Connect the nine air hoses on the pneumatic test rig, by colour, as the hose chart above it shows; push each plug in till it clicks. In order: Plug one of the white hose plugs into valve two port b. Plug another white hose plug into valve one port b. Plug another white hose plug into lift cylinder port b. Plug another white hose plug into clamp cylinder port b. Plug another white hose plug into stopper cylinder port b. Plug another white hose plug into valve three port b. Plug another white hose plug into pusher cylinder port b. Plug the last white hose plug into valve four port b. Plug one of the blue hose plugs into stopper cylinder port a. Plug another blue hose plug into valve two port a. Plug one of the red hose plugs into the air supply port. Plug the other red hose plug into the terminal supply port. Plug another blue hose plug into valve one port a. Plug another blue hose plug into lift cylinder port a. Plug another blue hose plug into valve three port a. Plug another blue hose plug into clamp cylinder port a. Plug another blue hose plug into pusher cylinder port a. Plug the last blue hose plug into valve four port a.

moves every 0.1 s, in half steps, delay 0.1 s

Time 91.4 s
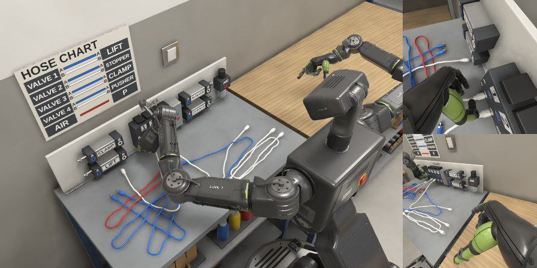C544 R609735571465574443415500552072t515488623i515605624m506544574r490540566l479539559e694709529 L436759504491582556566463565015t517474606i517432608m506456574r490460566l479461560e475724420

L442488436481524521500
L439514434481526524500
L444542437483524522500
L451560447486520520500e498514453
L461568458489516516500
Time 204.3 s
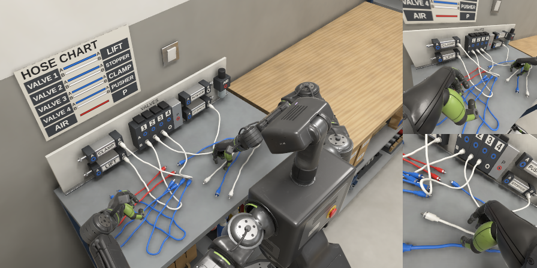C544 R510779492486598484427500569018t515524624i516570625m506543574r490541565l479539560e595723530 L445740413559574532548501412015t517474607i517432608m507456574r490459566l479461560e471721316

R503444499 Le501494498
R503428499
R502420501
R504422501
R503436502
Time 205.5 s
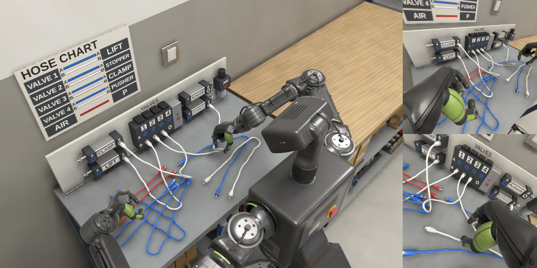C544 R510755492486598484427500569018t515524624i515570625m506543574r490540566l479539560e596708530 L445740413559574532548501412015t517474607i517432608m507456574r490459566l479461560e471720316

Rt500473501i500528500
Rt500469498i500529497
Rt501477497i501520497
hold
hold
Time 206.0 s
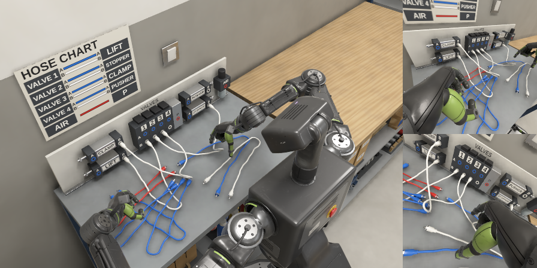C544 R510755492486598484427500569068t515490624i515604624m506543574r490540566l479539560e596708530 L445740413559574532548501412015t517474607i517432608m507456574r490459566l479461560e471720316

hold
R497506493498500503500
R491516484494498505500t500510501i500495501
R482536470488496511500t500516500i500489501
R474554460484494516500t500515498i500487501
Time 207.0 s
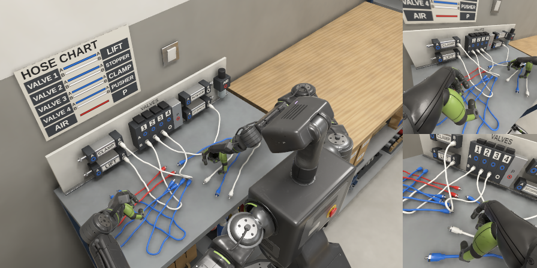C544 R501774479473590467424500565032t516514610i516579610m506543574r490540566l479539560e591726530 L445740413559574532548501412015t517474607i517432608m507456574r490459566l479461560e471720316

Rt501510498i501490499
R503498499t500501499i500498499
Rt500505498i501494497m500500498r500500498l500500498
Rt500499500i500498500m500500501r499500500l501500500
Rt500501500m500500501r500500501
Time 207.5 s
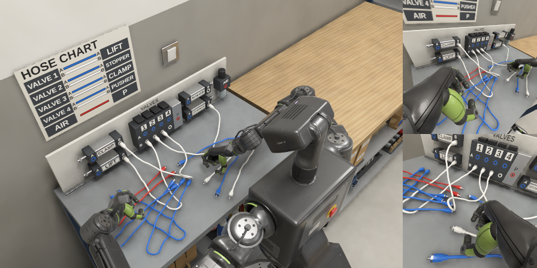C544 R500775479472590467424500565016t517525606i517569606m506543573r490540565l479539559e591727530 L445740413559574532548501412015t517474607i517432608m507456574r490459566l479461560e471720316

Rt500501500i500498500m500500501r500500501l500500501
R503500499t500502500i500500501
R498508496t501504499i501496498m500500499r500500499l500500499
R490516490500498500500t501500501i500501501m500501500r500501500l501500500
R482530483i500501500m500500501r500500501
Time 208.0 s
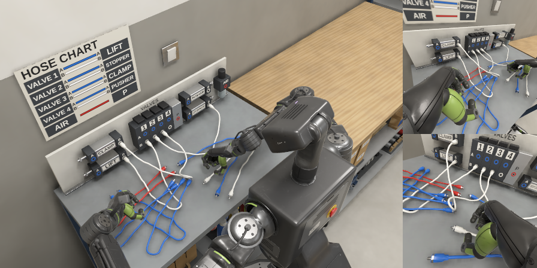C544 R499777478472590466423500564012t517528606i518565607m506543574r490540566l479539559e590728529 L445740413559574532548501412015t517474607i517432608m507456574r490459566l479461560e471720316

R476540479500498500500t500499501m500500501r500500501
R482538483500498500500
R493528493
R499518497
R503512499
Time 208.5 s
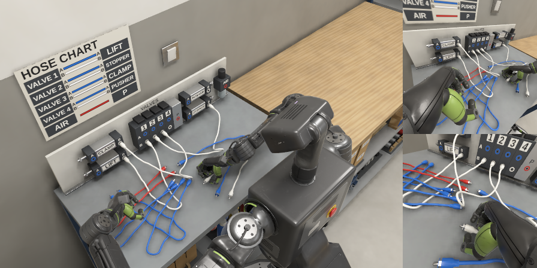C544 R495786474473590466422500563014t518527607i517568608m506544575r490540566l479539560e585735527 L445740413559574532548501412015t517474607i517432608m507456574r490459566l479461560e471720316

hold
hold
Rt500505500i500495500
hold
hold
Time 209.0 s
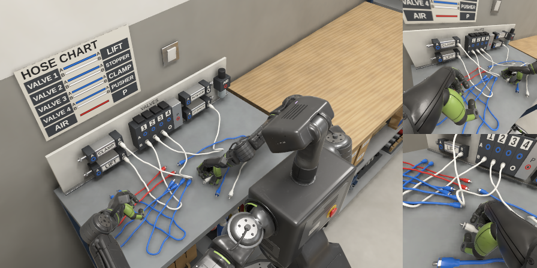C544 R495786474472590466422500563009t518530607i518564608m506543574r490540566l479539560e585736527 L445740413559574532548501412015t517474607i517432608m507456574r490459566l479461560e471720316

Ri501495500
Ri501495500
Rt500501500i501495500
Ri500495500
Rt500502498i500497498r500500499
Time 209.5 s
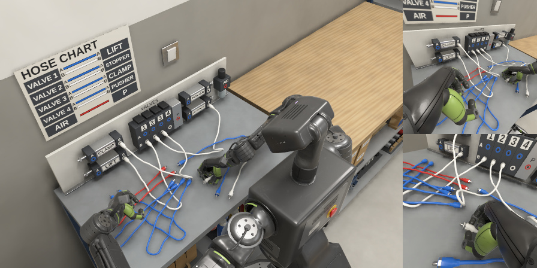C544 R495786474472590466422500563004t518532607i518559608m506543574r490540566l479539560e585736527 L445740413559574532548501412015t517474607i517432608m507456574r490459566l479461560e471720316

Rt501509495i502492495m500500497r500500497l500500498
Rt501516491i503487490l500500497
Rt502516492i503486491m500500497r500500497
Rt501517492i502484491m500500497r500500497l501500497
Rt501514493i502486493m500500497r500500497
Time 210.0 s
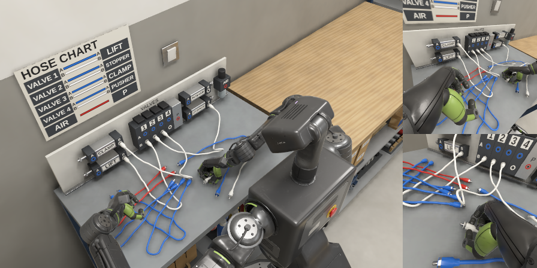C544 R495787474473590466422500563001t518534605i519557606m506544570r490540563l479539557e585736527 L445740413559574532548501412015t517474607i517432608m507456574r490459566l479461560e471720316

Rt501510496i502490496m500500497r500500497l501500498
Rt501506497i501493497m500500497r500500497l500500498
Rm500500497l500500498
Ri500492496m500500497r500501497l500500498
R502492501m500500497l500501498e498488503
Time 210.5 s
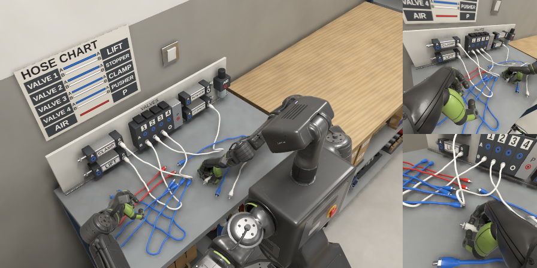C544 R495787474472590466422500563002t518534606i519558608m506544565r490540559l479539553e585736527 L445740413559574532548501412015t517474607i517432608m507456574r490459566l479461560e471720316

R502482501
R503468499
R503460499m500501499r499501499l500501499
R503464499
R503476499
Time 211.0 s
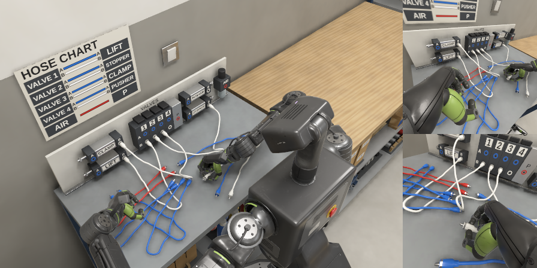C544 R495779474472590466423500563002t518534606i518558608m506544563r490541557l478541551e584731528 L445740413559574532548501412015t517474607i517432608m507456574r490459566l479461560e471720316

R503488499r500502499l500501499
hold
hold
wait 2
R500494507500502500500
R498490518499508502500
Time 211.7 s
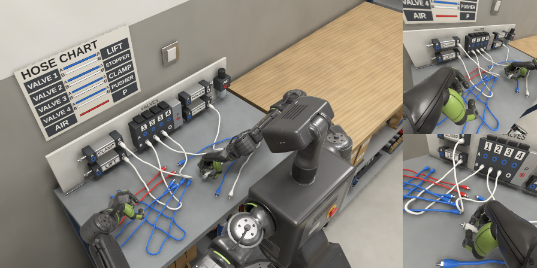C544 R495778475472590466423500564002t518534606i518558608m506545563r490543556l478542550e584730528 L445740413559574532548501412015t517474607i517432608m507456574r490459566l479461560e471720316

R494480537499518502500
R489472555499526502500e502478504
R485466567499532502500
R484464574500538500500
R487460576500538500500
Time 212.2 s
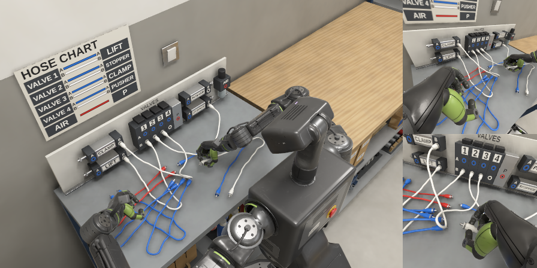C544 R491771490464589474442500581002t518534606i518558608m506545563r490543556l478542550e585725529 L445740413559574532548501412015t517474607i517432608m507456574r490459566l479461560e471720316

R490462578499538502500
R501464580499538502500
R508466581500538500500e508478503
R512466581502540501500e503476502 Le500496500
R514466582502538501500e502478501
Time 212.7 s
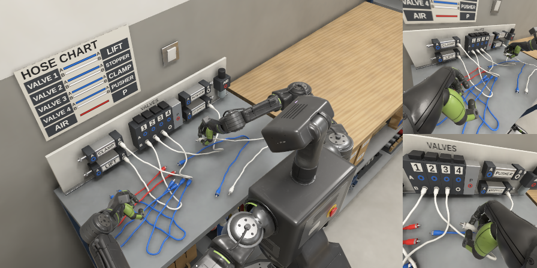C544 R490761513455589488475500597002t518534606i518558608m506545563r490543556l478542550e586720529 L445740413559574532548501412015t517474607i517432608m507456574r490459566l479461560e471719316

R516470579500538500500t500507497i502491494
R518462580500540500500t500506498i502491495
R523470579501542498500
R527476577501544498500
R533480576500546500500t501508497e496490499
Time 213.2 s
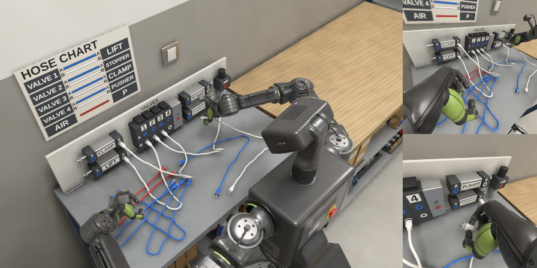C544 R495753536455589506513501599003t518533607i519558608m506545563r490543556l478542550e587717529 L445740413559574532548501412015t517474607i517432608m507456574r490459566l479461560e471720316

R538484575500548500500t501508496e500490500
R543486575499550502500t501507497i501492495e496492499
R544490574495550504500e496494499 Le500506500
R536492571482548512500t501509496i502490494
R528496565471542521500t501507497i502492496
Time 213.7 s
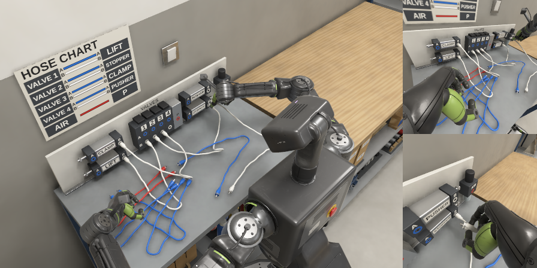C544 R505751557457588519556509583003t518533606i519558607m506545563r490543556l478542550e587715529 L445740413559574532548501412015t517474607i517432608m507456574r490459566l479461560e471720316

R516502557462532530500
R505512549463524533500t501509496i501490494
R494516540474516524500t501511495i501489493
R487516530488508511500t501512494i502487492
R486510517497502505500t501511494i502488493
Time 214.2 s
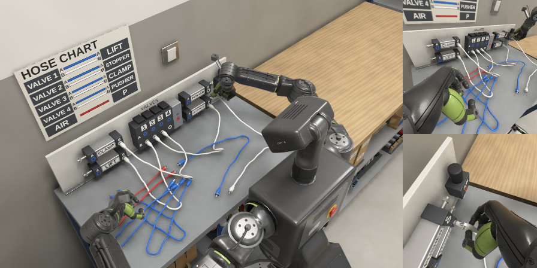C544 R504753569442581506565542563002t518533606i518557607m506545563r490543556l478542550e587719529 L445740414559574532548501412015t517474607i517432608m507456574r490459566l479461560e471720316

R492506509t501507497i501492496m500501499
hold
hold
Rt502507497
hold
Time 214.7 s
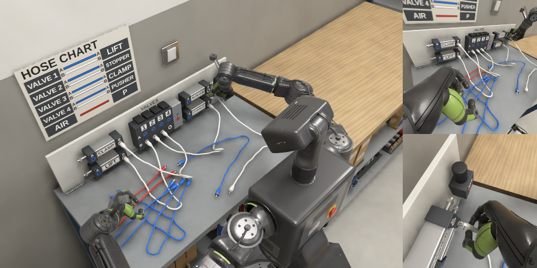C544 R503754570441581506565543563003t518533607i518557608m506546562r490543556l478542550e586720529 L445740413559574532548501412015t517474607i517432608m507456574r490459566l479461560e471720316

R502498501
hold
hold
hold
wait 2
R501498503495496497500
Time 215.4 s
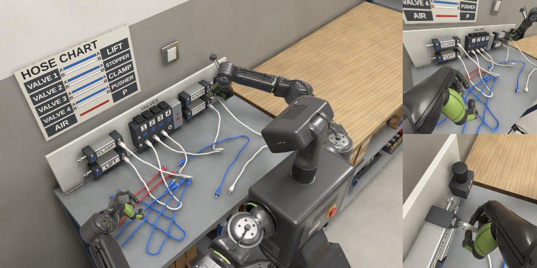C544 R502754570441581506565543563003t518533607i518557608m506546562r490543556l478542550e586720529 L445740413559574532548501412015t517474607i517432608m507456574r490459566l479461560e471720316

R495500507493492493500
R493500507491492492500
R493500507493492493500
R494498508496496495500
R497498508
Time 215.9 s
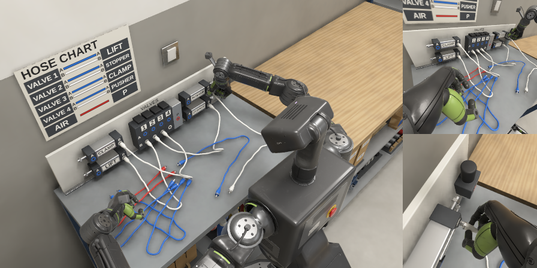C544 R500755572446584497564542564003t518533607i518557608m506546562r490543556l478542550e580718528 L445740413559574532548501412015t517474607i517432608m507456574r490459566l479461560e471720316

R499496504
R501494503t501508496i502492495m500499501
R501492503t501510495i502490494
R498492503t502512494i503488493
R499492502t503513493i503487492
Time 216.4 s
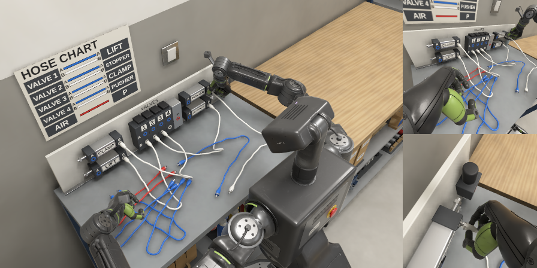C544 R500754572447585497564542564002t517534606i519558607m506545563r490543556l478542550e579718527 L445740413559574532548501412015t517474607i517432608m507456574r490459566l479461560e471720316

R499492502t503515492i502485491
R498492503t504516491i501484489
R499492504i503484490
R499494504
R499498504
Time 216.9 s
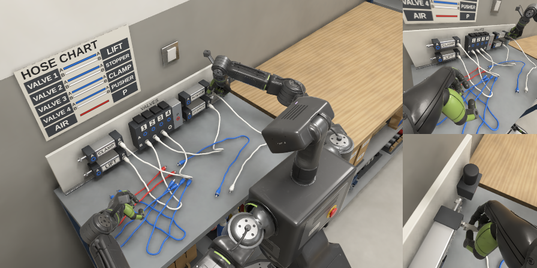C544 R500753572447585497564542564002t516534606i519557607m506545563r490543556l478542550e578717527 L445740413559574532548501412015t517474607i517432608m507456574r490459566l479461560e471720316

hold
hold
hold
hold
R492496504500508500500
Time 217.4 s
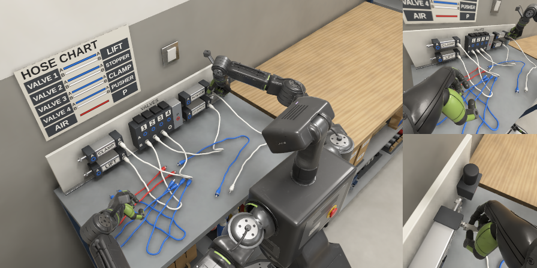C544 R500753572447585497564542564002t516534606i519557607m506545563r490543556l478542550e578717527 L445740413559574532548501412015t517474607i517432608m507456574r490459566l479461560e471720316

R487496505500514500500
R485494507502512501500
R484492513
R479492517
R481494516
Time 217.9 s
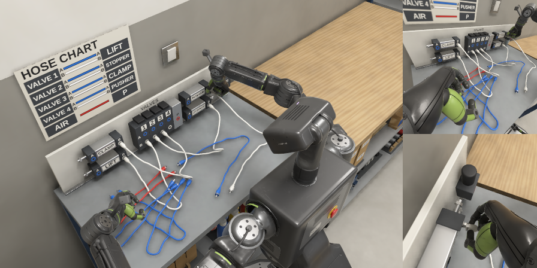C544 R497753573447585502569542559000t515536604i519555606m506545563r490543556l478542550e573716525 L445740413559574532548501412015t517474607i517432608m507456574r490459566l479461560e471720316

R489500512t504514493i502487492
R495502507
R499502504e497492498
hold
hold
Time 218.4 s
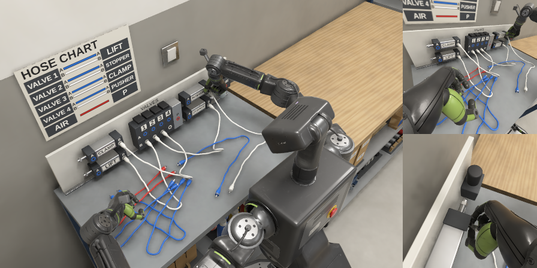C544 R496753574447585502569542560000t514537604i520554605m506545563r490543556l478542550e571715525 L445740413559574532548501412015t517474607i517432608m507456574r490459566l479461560e471720316

hold
R502502504502502504500
R505502503507504507500
R508502503509506508500
R509502501509506508500
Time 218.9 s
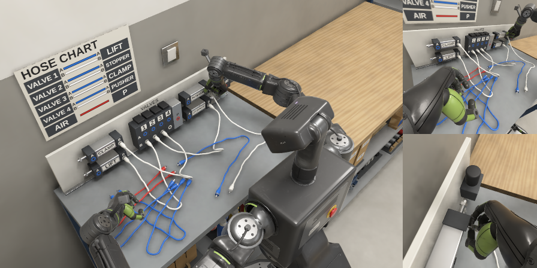C544 R496753575443582507569542559000t514537604i520556606m506545563r490543556l478542550e575716526 L445740413559574532548501412015t517474607i517432608m507456574r490459566l479461560e471720316

R508500498
Rt506510496i501489494m500501499
Rt505505498i500493496r500501499
Rt505505498
hold
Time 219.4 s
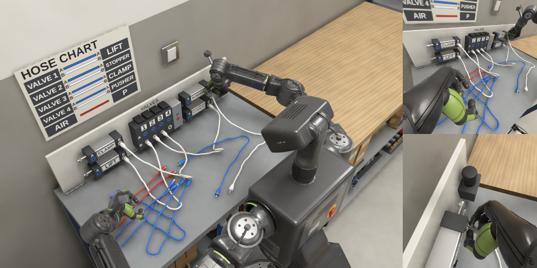C544 R497753575442581510568542560002t517534606i518558608m506546562r490544555l478542550e577717527 L445740413559574532548501412015t517474607i517432608m507456574r490459566l479461560e471720316

hold
hold
Rt500505498i501494497
Rt500502499i500498499
R500500500t500499500i500501500
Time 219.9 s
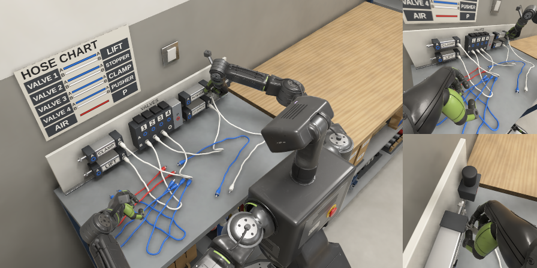C544 R497753575442581510568542560003t517534606i519558608m506546562r490544555l478542550e577717527 L445740413559574532548501412015t517474607i517432608m507456574r490459566l479461560e471720316

Rt501497500i500503500
hold
hold
R506498499t500501500i500501500m500500501r500500501
R509500497502498501500m500499505r500497503l500499501
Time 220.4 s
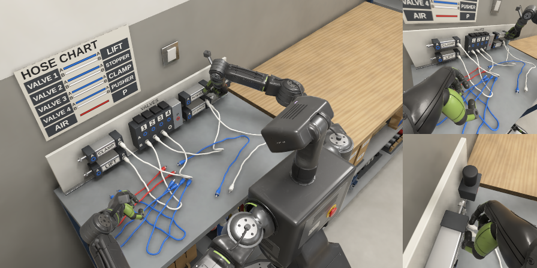C544 R497753575442581510568542560008t518531606i518561608m506546562r490544555l478542550e577717527 L445740413559574532548501412015t517474607i517432608m507456574r490459566l479461560e471720316

R515502493503496502500m500498507r500497507l501498505
R517502492502496504500m500499506r500498504l501497505
R516502494502496504500m500500506r500498504l501498506
Rm500500505r500499505
Rm500499504l500500503
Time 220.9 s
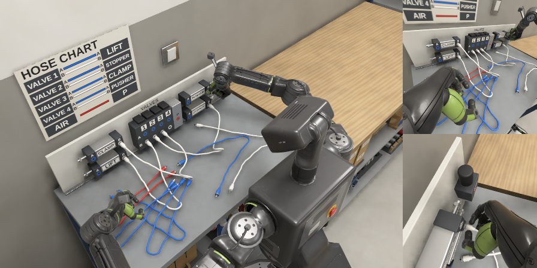C544 R499754573440579510565542563006t518532606i518562608m506544572r490540562l479539557e583719529 L445740413559574532548501412015t517474607i517432608m507456574r490459566l479461560e471720316

R503498499
Rt500505500i500495500m500500501l500500502
Rm500500501
Ri500494500
Ri501494500
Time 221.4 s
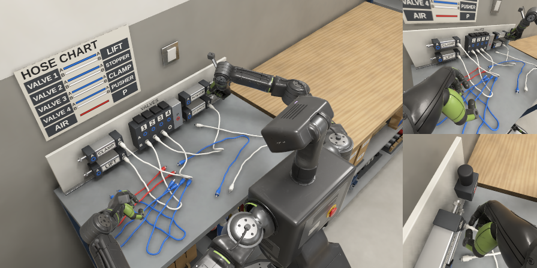C544 R499754573440579509565542563000t518537606i518557608m506543574r490540566l479539560e583719529 L445740413559574532548501412015t517474607i517432608m507456574r490459566l479461560e471720316

Ri501494500
Rt500497500i500499499
Rt500503498i501495497m500500499l500500499
Rt501510494i502490493m500500497r500500498l501500498
Rt502516490i503485490r500500497l501500497
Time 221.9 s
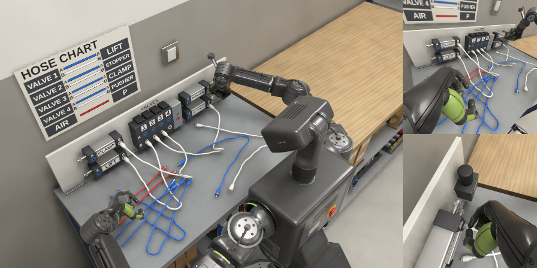C544 R499754573440579509565542563000t518539605i520550606m507543573r490540565l479539559e583719529 L445740413559574532548501412015t517474607i517432608m507456574r490459566l479461560e471720316

Rt502516491i503486491m500500497r500500497
R502496501497500498500m500500497r500500497l501500497
R502494501493500493500t502516491m500500497r500500497
R502492501490500490500t502517490i503486490m500500497r500500497l501501498
R502490501490500490500m500500497r500500497l500500498
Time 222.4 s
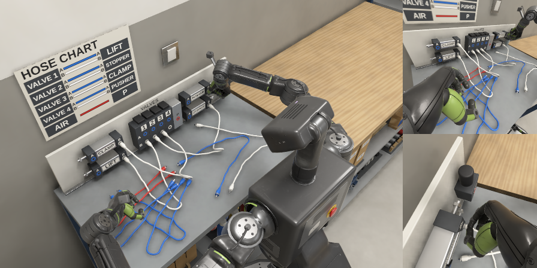C544 R499754574443582506567542561000t518540606i520549607m507543568r490540561l479539555e580717528 L445740413559574532548501412015t517474607i517432608m507456574r490459566l479461560e471720316

R503492499491500492500m500500497l500500498
Rt502517489m500500497r500501498l500500498
Rm500500497r500501498l500501498
Rm500501498
Rm500501498r499501499l500501499
